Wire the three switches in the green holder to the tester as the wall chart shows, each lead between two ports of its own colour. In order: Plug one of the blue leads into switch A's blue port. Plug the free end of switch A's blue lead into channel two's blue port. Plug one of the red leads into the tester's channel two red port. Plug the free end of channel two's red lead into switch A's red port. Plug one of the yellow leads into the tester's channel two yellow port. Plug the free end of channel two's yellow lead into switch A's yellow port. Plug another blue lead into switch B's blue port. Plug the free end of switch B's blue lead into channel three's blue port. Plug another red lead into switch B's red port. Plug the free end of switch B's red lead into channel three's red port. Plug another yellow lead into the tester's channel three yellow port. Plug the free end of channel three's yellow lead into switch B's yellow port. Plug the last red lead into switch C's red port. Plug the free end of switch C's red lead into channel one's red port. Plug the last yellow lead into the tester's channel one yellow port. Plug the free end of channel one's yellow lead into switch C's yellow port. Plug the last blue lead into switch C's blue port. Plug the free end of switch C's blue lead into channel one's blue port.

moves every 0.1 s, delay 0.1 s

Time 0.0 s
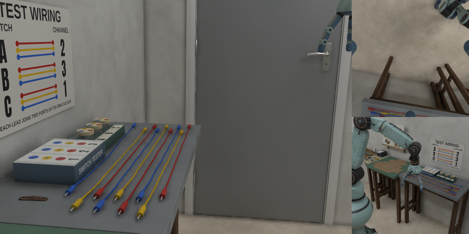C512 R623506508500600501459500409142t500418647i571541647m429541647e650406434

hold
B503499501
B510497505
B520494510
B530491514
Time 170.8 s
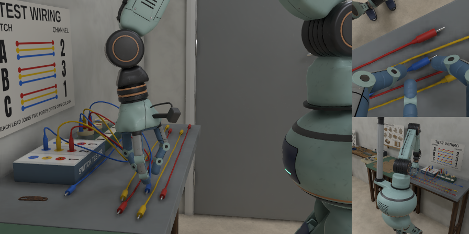C512 R487568428518598498413515454028t500486647i534520647m488507647e523435446

R500509499
R499504499
R499502500
hold
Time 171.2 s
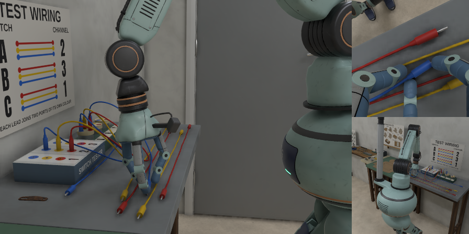C512 R487572428518598498412515454029t500486647i534520647m488507647e521437446

hold
R500501500500499500500
Rt500506500m504498500
R501501500500500500500i500499501
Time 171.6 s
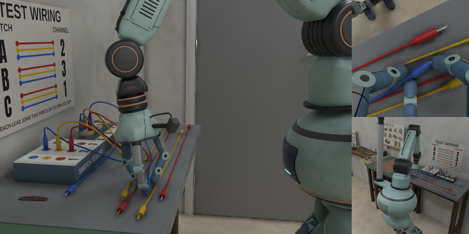C512 R487572428518598497413515454029t500486647i534520646m488507647e521437446

Ri499499501m504498500
Rm503498500
Rt500504498m504497499
R500501500t500505498i498498500m504497499
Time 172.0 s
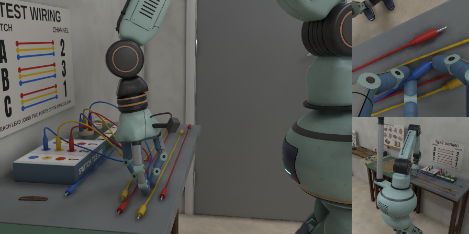C512 R487572428518598497413514454024t500491647i535520647m491506647e521437446

Rt500506497i498498499m505496498
Rm506495497
Ri498498498m507495496
hold
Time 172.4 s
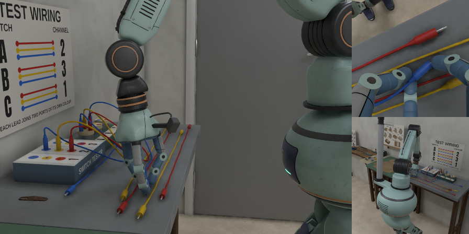C512 R487572428518598497413514454019t500495645i534519647m494503647e521437446

hold
hold
R501498501486501503500t500496502i500502502m497502501
R502496502473502505500i500503503
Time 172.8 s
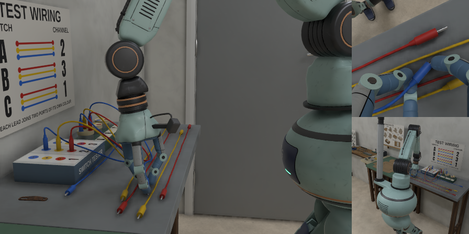C512 R487572428518598497413515454017t500495645i534519645m495503646e521438446

R501495505468503506500t500498501i501502502
R500496504467503507500
R499498503466504507500i500499499
R499498502466504507500
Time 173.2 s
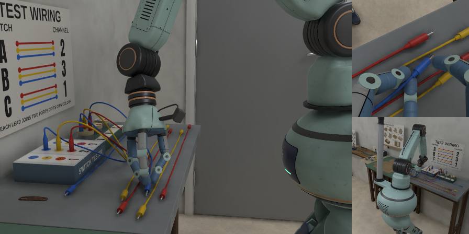C512 R488570428510589456411488456022t500492647i535521648m493505647e520436459

R499499503466504508500
R499500503468503508500
R499500502479502505500
hold
